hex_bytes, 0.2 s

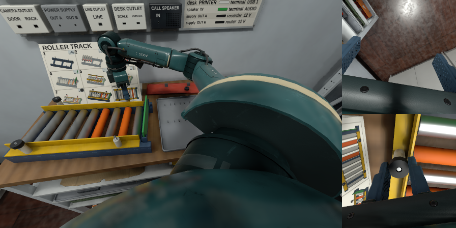R -201 342 465, 0 100 0, 42 0 -91, 27. L -526 193 -134, 0 100 0, -57 0 -82, 110. Base. Head -56 45. Camera 449, 0 71 71, 100 0 0

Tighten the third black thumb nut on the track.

800800804800800890DBC800800800800800800000800800800800800
